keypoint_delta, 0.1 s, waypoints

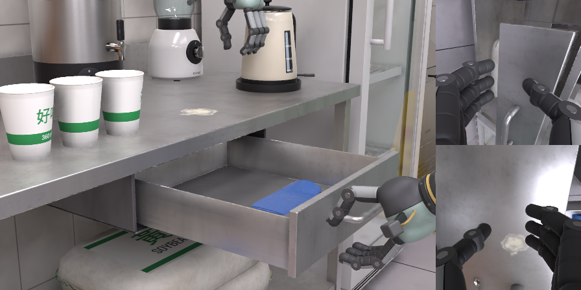R 49 131 1430, -9 99 7, 80 12 -59, 44, tips 0 -32 145, 23 30 146, 0 30 147, -23 30 146. L 192 361 834, -65 58 49, -47 -81 35, 36, tips 0 28 145, 23 -26 147, 0 -26 147, -23 -26 146. Camera 1090, 0 25 97, 100 0 0

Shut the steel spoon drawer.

R499500499497500504504502498t500500500i500500500m500500500r500500500 L484499514501500500501500500t500500500i500500500m500500499r500500500
